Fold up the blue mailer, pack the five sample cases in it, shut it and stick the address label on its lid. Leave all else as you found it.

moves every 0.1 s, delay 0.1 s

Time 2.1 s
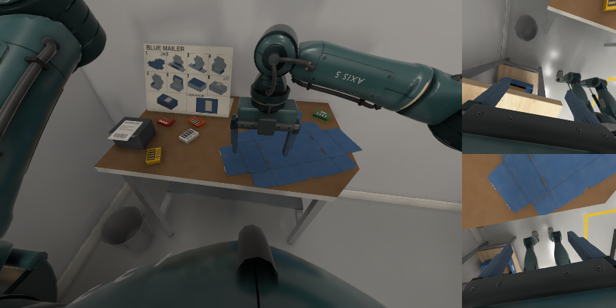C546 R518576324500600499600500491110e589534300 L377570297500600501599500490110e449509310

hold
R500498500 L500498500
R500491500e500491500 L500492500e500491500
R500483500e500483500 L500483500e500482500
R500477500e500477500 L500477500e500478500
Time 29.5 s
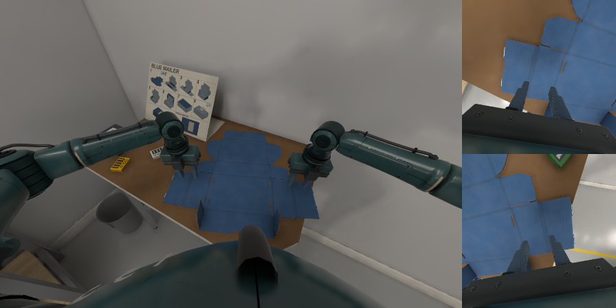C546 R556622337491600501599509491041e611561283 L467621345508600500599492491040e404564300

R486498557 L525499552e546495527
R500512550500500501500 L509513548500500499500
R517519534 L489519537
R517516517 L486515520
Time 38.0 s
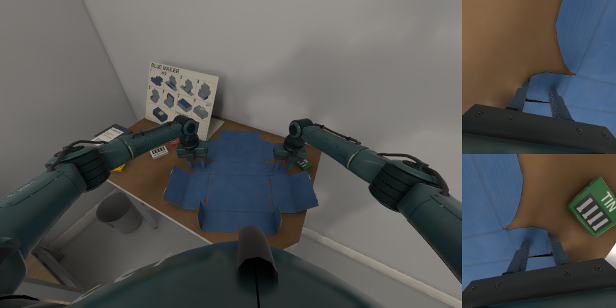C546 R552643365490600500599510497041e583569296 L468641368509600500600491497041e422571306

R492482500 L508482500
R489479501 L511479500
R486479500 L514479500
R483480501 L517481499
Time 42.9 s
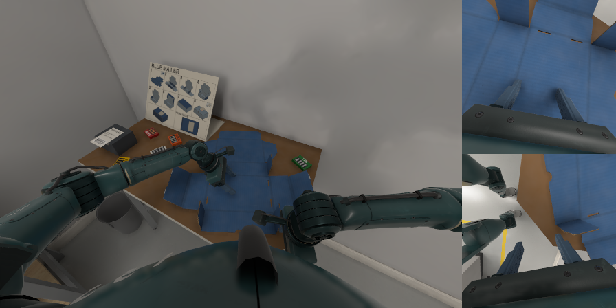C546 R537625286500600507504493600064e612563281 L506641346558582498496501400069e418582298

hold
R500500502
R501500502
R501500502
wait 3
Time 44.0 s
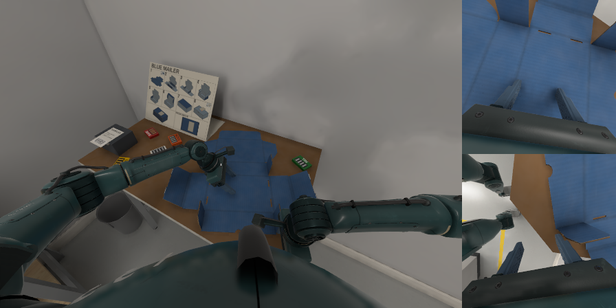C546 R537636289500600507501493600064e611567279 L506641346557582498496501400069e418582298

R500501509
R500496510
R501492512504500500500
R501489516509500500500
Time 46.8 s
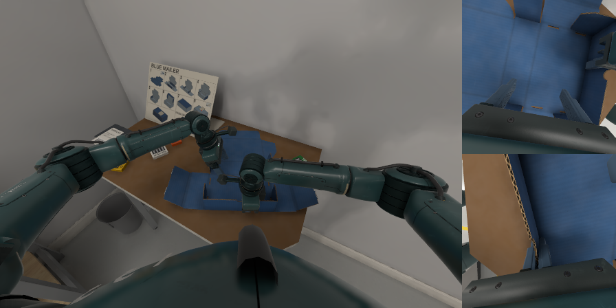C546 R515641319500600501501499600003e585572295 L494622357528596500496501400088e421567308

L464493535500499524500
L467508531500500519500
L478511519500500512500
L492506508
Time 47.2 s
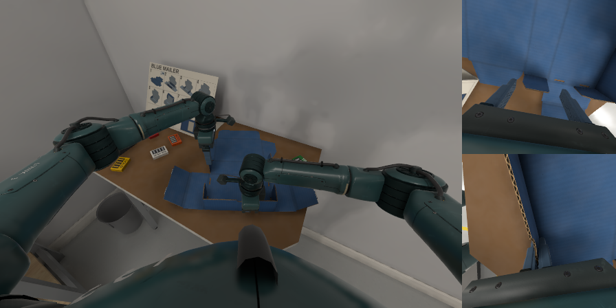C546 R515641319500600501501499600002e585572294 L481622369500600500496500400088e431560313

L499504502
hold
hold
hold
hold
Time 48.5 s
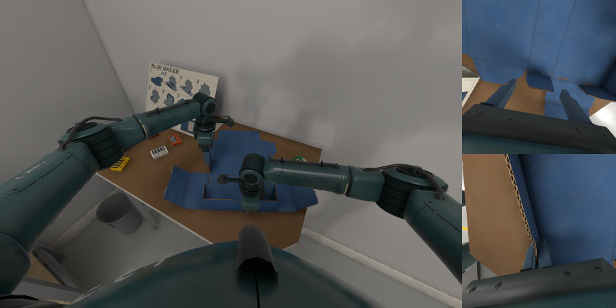C546 R515641320500600501501499600002e585572295 L481627369500600500497500400088e432562313

L498536496
L500514495
L499500494
L499495493
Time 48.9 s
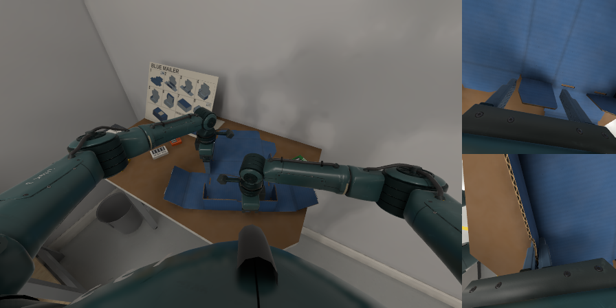C546 R515641320500600500501500600002e585572295 L481636367500600500497500400088e432566311

L500489491
L500485487
L500486482
L500488479
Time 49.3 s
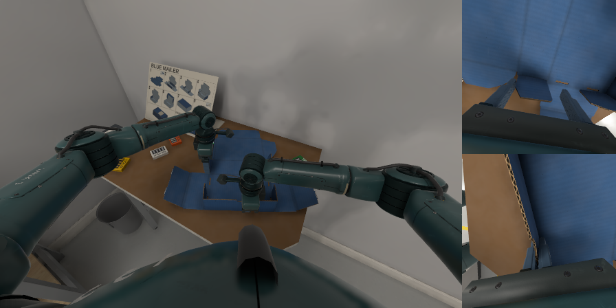C546 R514641319500600500500500600002e584572294 L481630363500600502498502400089e425564310

L500491478
L500494476
L500497474
L500500474
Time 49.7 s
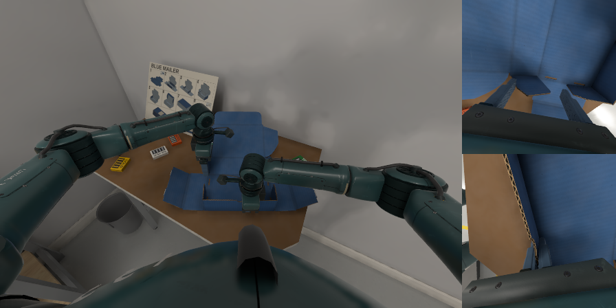C546 R515641319500600500500500600002e585572295 L481625355500600503498503400089e419563308

L499504474e489501495
L499508474e490502495
L499512474
L499515475
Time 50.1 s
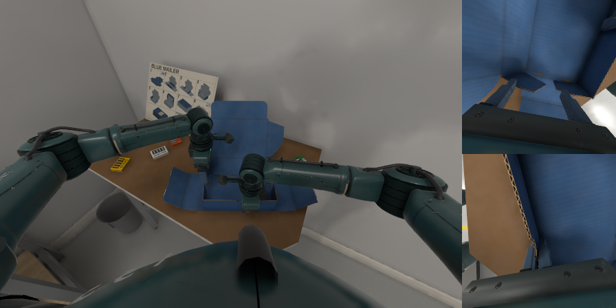C546 R514641320500600501500499600002e585572295 L481624346500600504498504400088e414563307

L498516482
L498514489
hold
hold
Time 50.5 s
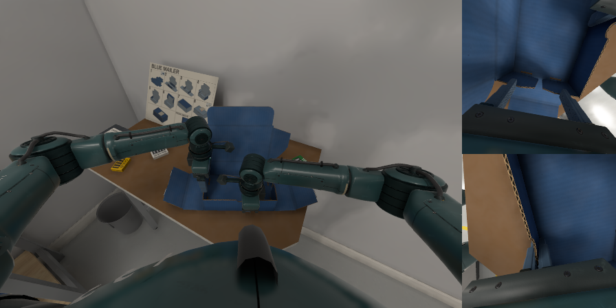C546 R514641320500600501500499600002e584572295 L481625340500600503498503400087e412564305

R501503502500501500528 L498511498496500500494
R501499502
R502478501499502500500e506487504
R504454499499503500500 L498510500498499501500
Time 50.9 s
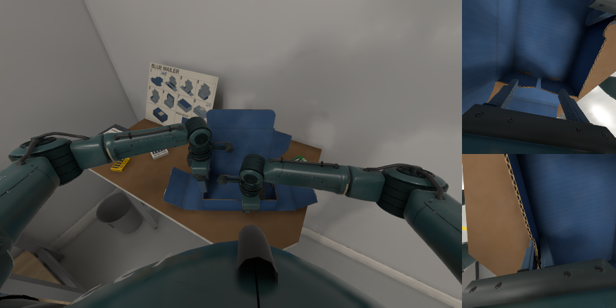C546 R515640320500600501501499600017e586570295 L481626340500600502497502400080e412564305

R512451501499508500493
R521464504499515500500
R530480507499523500500
R535491508499529500500
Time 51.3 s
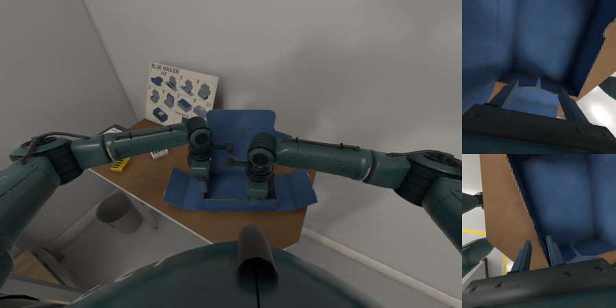C546 R521621321500600501517499598030e594563295 L481626340500600502498502400081e413564305

R538497509499532500500
R540498510500533500500
R541498511500533500500e526494483
R541498512499532500500
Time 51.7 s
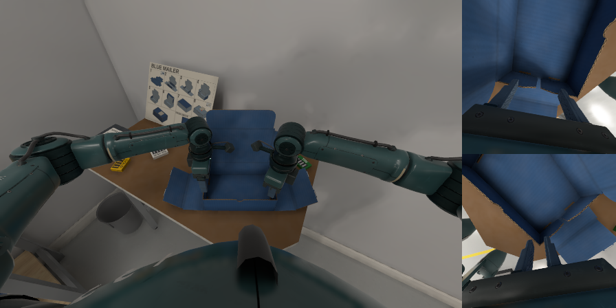C546 R540619325500600501566500575014e606561287 L481626340500600502498502400080e413564305

R544501514499532502500
R548506516499532504500
R553511518498532505500
R556515521498532506500
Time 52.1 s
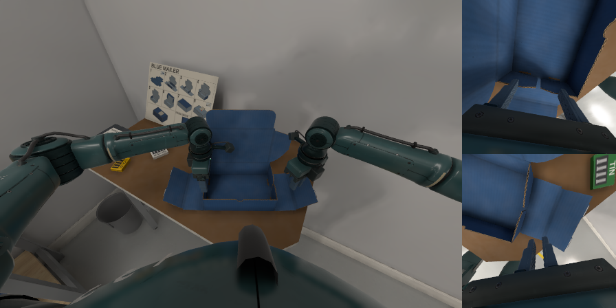C546 R558620331496600500591504541014e616561278 L481626340500600502498502400081e413564305

R558516522498531507500
R554515521498529507500
R534511513499518504500
R512506506 L498510500498500500500
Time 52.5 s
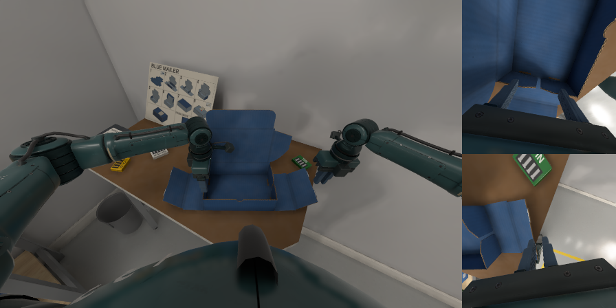C546 R581627339486599500599514498014e620562271 L481626340500600502498502400081e412564305

hold
R498501501
R499501501500500500500
hold
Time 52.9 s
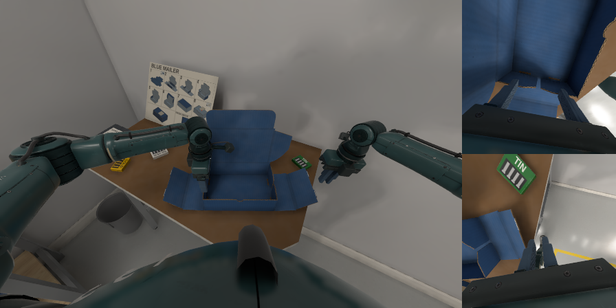C546 R582627340486599501599514496014e620562271 L481626340500600502498502400080e412564305

R500502502
R499512504500498500500
R498523507500497500500e493506506
R498528508499497500500e490508509
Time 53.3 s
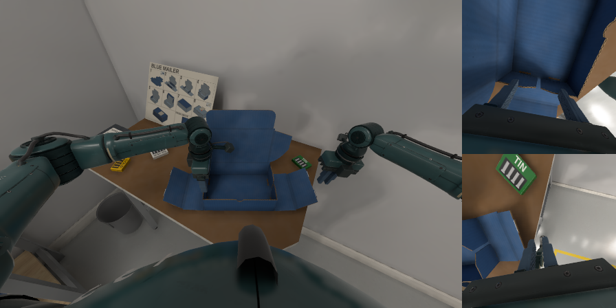C546 R582632341485599501599515499014e619564273 L481626340500600502498502400081e412564305

R497526508500497499500
R492517505500498499500
R486505503
R484495502
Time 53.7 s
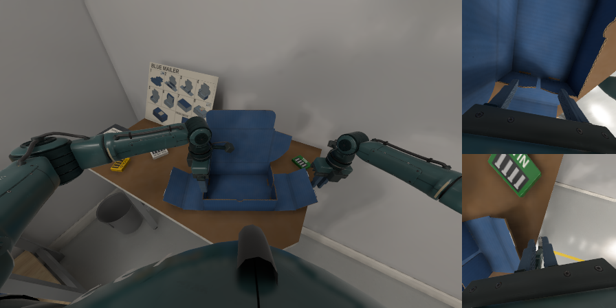C546 R578639343486599500599514501014e615567276 L481626340500600502498502400080e412564305

R485490501500500501508
R487489501500500502500
R488491501500500504515
R487493501500500507500
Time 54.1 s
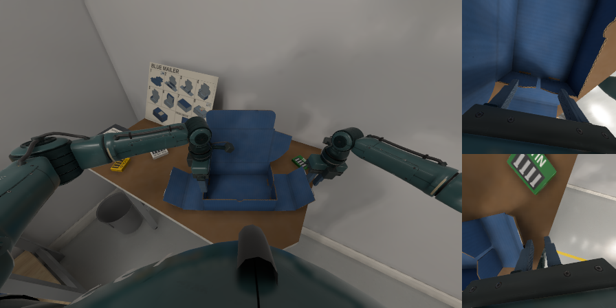C546 R572634343482598500598518501032e615566276 L481626340500600502498502400080e412564305

R485493501499500510515
R481488500499500516500
R477483501500499522519
R472485501500499527500
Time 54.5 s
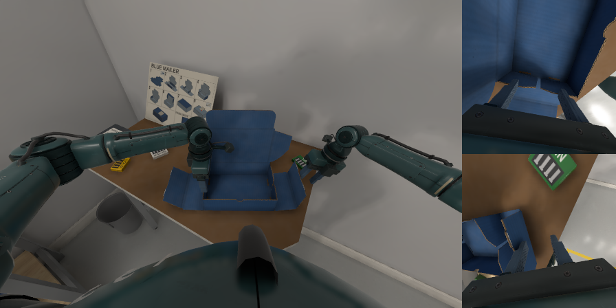C546 R565629343461592500592539501055e616567274 L481626340500600502498502400080e412564305

R467491501500500529511
R463497501500500528500
R461501501500500525500e488519499
R461503500
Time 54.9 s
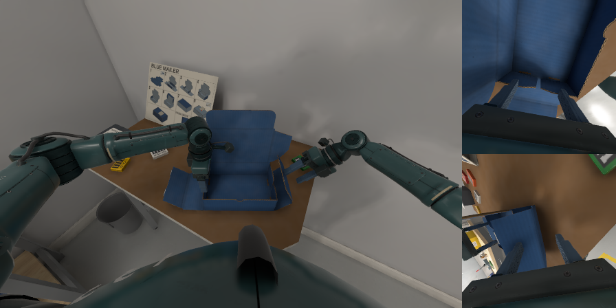C546 R550626343427569500569573501066e612575272 L481626340500600502498502400081e412564305

R462504500500499501500
R463505500500499493500
R468507501500500488500
R481509501504501482500
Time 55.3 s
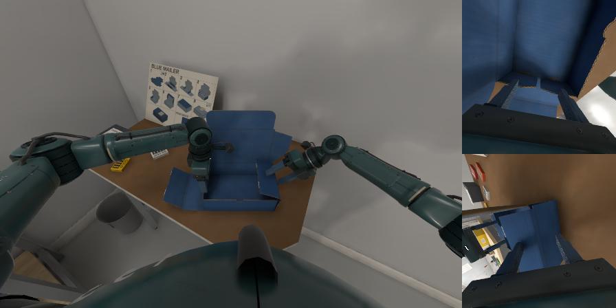C546 R535628342432573499573568502066e607577277 L481626340500600502498502400080e413564305

R492510502509502477491
R501513501514503475500
R504516501517503476482
R506517501518505477500
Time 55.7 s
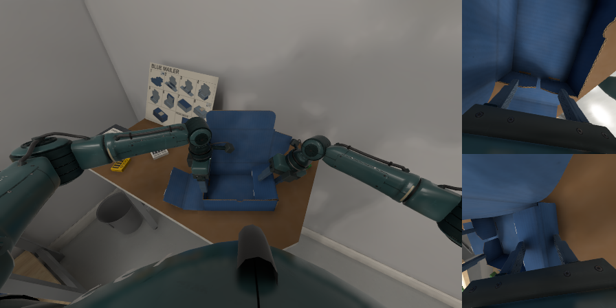C546 R533633342461590518592538509048e608573280 L481626340500600502498502400080e413564305

R507517502518506478484
R507514503518508479500
R507511503517508481490
R508507503515507487487e494508500
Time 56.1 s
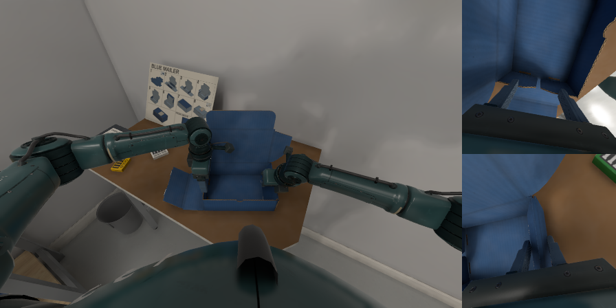C546 R536638342494588548600505504023e605576280 L481626340500600502498502400080e413564305

R508504502511504493473
R507503502
R504502502501501499500
hold
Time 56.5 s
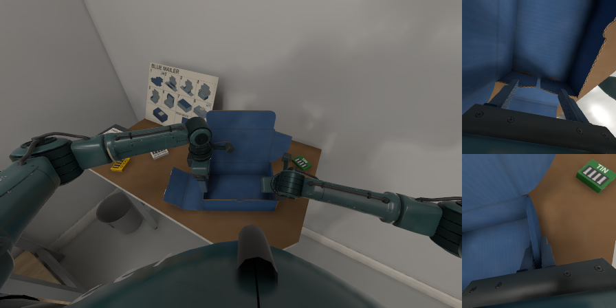C546 R538639342499584555600500501009e605577279 L481626340500600502498502400080e413564305

hold
hold
hold
hold
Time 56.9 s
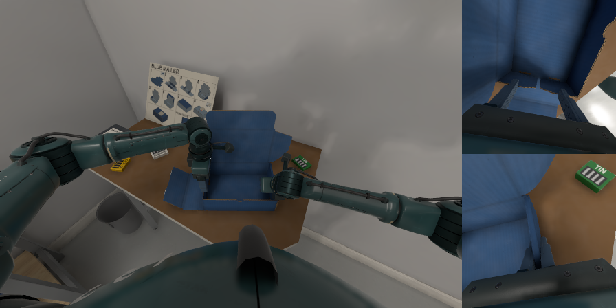C546 R538639342500584555600500501008e604577280 L481626340500600502498502400080e413564305

hold
hold
hold
R506501502500500499500
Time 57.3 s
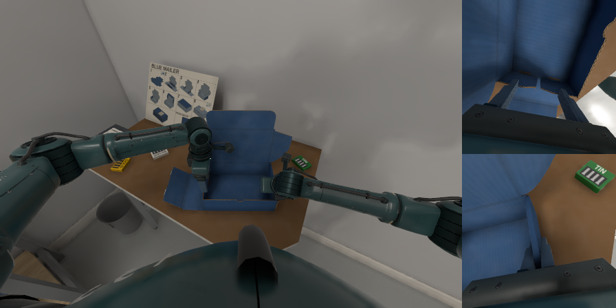C546 R538639342500584555600499501008e604577280 L481626340500600502498502400080e413564305

R510502502500501498512
R511506502500502497500
R510510502500503496500
R506515502499503496500
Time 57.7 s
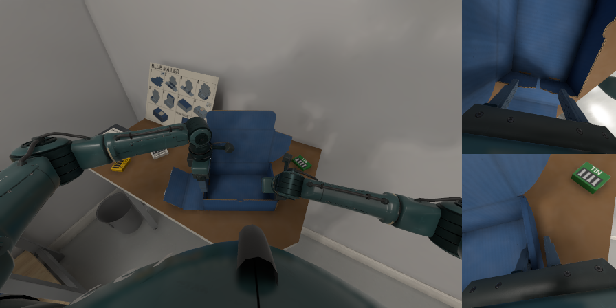C546 R539639343503583556600497499021e604578280 L481626340500600502498502400080e413564305

R506518502499503496500
R506521501499502496500
R506522501499502496500 L499508500498500501490
R506522501 L499497500
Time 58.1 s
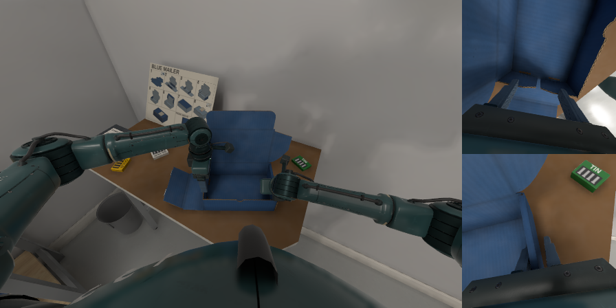C546 R539641343505583555600495498021e603579280 L481626340500600502498502400078e413564306

L498485500498497500460
L492483498500485500460
L484491492500472500460
R503516503501501499500 L480497489500465500462
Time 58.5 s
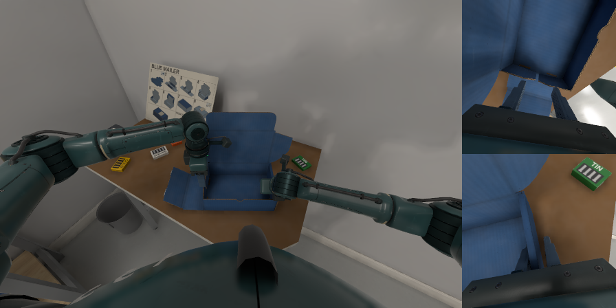C546 R539641343505584553600495499021e603579280 L477621337500600501519501402044e409563304

R500511503502499502500 L479497490500464500500
R500510504 L478497490499464500500e479497487
R502510504 L475498491499464500500
L471502497499464499500
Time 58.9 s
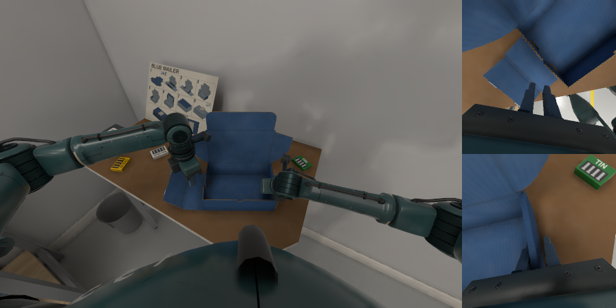C546 R539641342502585553600498500020e603579280 L467619332500600500567500426015e399562297

L467506504498464497500
L460510512498465495500
L454513517498465494500
L451514520498465493500
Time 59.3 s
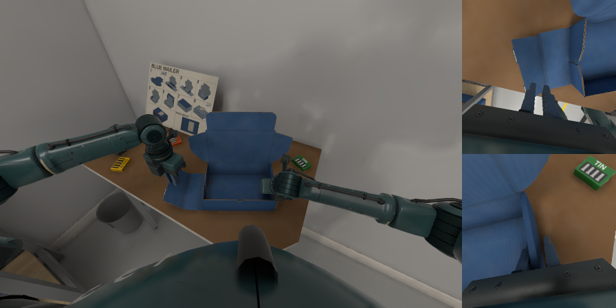C546 R539641342502584554600498500020e604579279 L450622336507600499595493470015e388562287

L455513519498467494500
L472509512499480496500
L491505505
L499503502500499500500
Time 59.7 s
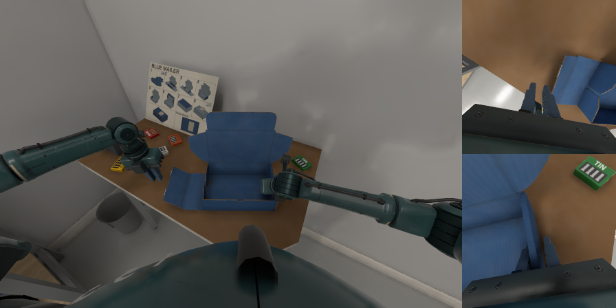C546 R539641342502584554600498500020e604579279 L437626341514599501599486502015e384561281

hold
hold
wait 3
L502500502
hold
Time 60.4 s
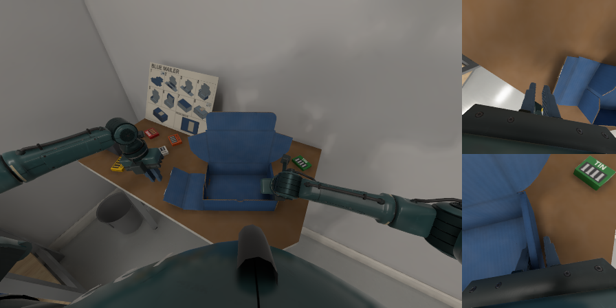C546 R539641342502584554600498500020e603579279 L437626341514599501599486502015e384561281

L501501502
hold
hold
L500512503500501500500
L500523505
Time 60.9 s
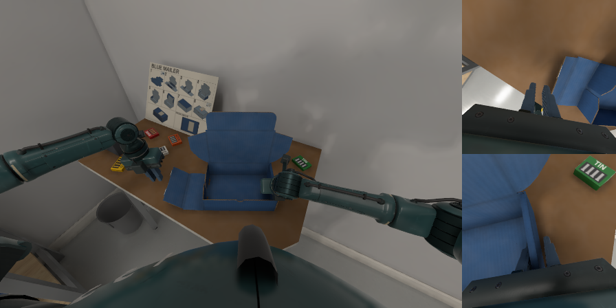C546 R539641342502584554600498500020e603579280 L438628341514599501599486501015e384562281

L501529505499501500500e507508505
L502526505
L507516504500501501500
L514506502
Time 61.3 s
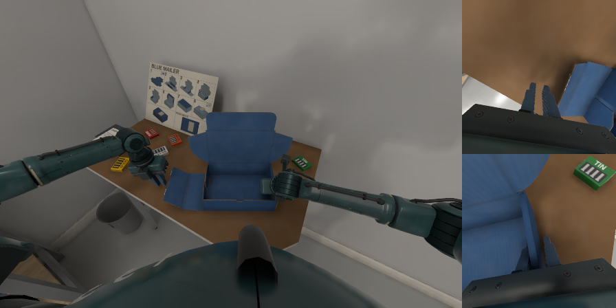C546 R539641342502584554600498500020e604579279 L439638343514599500599486500015e387566284

L516496501
L515490501500500499508
L514489502500500498500
L513492501500500496512
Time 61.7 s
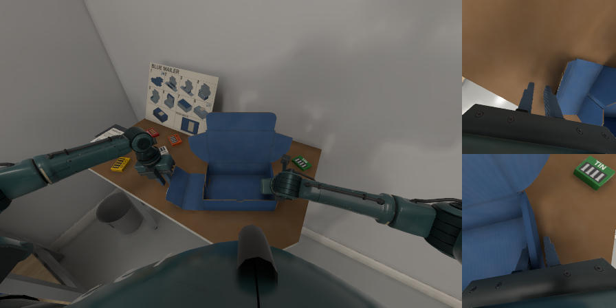C546 R539641343502584554600498500020e603579280 L445634343515599501599485500022e389566286

L513493501500500493500
L515493501499500490515
L519489501499500484500
L523484501500500478519
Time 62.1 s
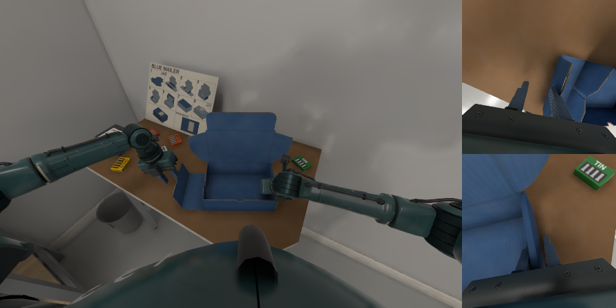C546 R539641342502584553600498500020e603579279 L452630342530595500595470500046e388566284

L529485502500500473500
L534491502500500471511
L537498502500500472500
L538503501500500476500
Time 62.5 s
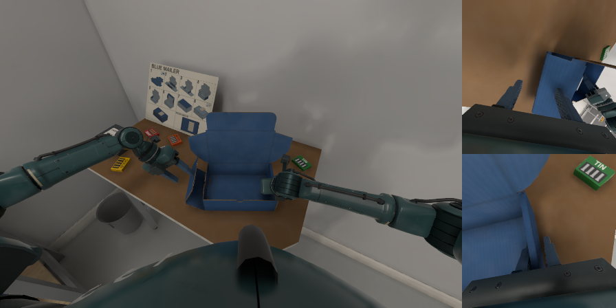C546 R539641342502584553600498500020e604579279 L465625343566575500575434499066e388571280

L539504501500500487500e513515506
L539504501499500499500
L537505502499500507500
L532507502501500512500
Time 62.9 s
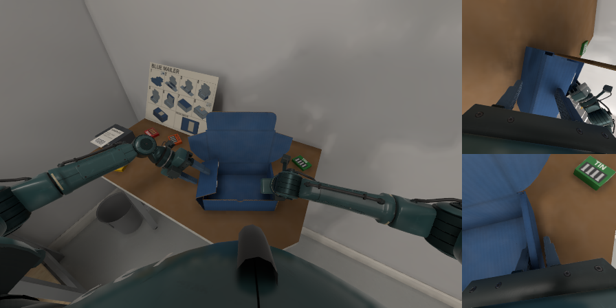C546 R539641342502584553600498500020e603579280 L482626343571570500570429500066e394575285

L519509502505499518500
L507511501509499523491
L501514501514498524500
L499516501517497523490
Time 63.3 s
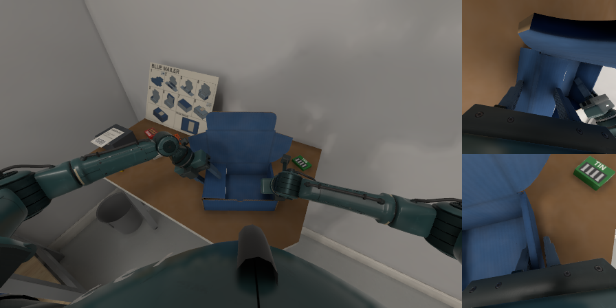C546 R539641343502584554600498500020e604579280 L486629343546588512589454494057e399573292

L497518501518495523490
L495519502518494522480
L493516502518493521500
L493514502518492518490
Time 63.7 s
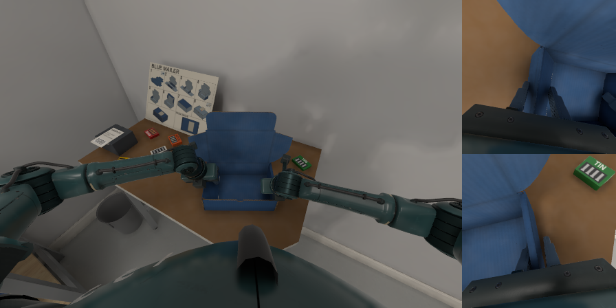C546 R539641343502584554600498500020e604579280 L483635343514591540599488494032e405575295

L494510502515494512490
L492507502510496507471e504505500
L494506502505498503500
hold
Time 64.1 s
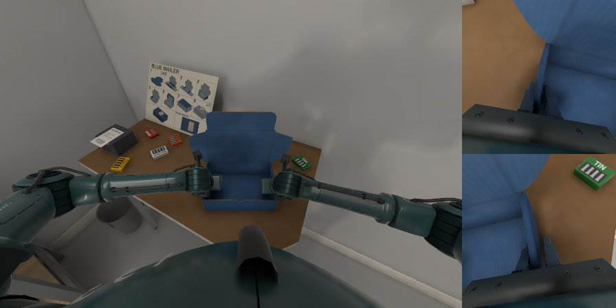C546 R539641343502584553600498500020e604578280 L481636343501584555600499499011e408578296

hold
L501504501
hold
hold
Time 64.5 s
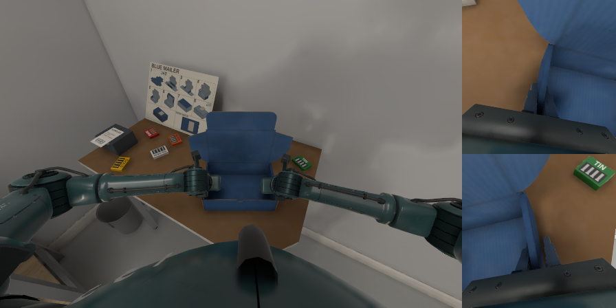C546 R539641343502584554600498500020e604578280 L481636343501583555600499499008e407578295

hold
hold
hold
hold
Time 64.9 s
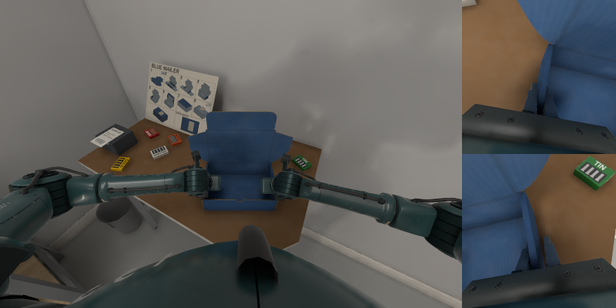C546 R539641343502584554600498500020e604578280 L481636343501583555600499499008e408578295

L501504501
L496504501500498503500
L491504501500497505512
L490508501500496506500
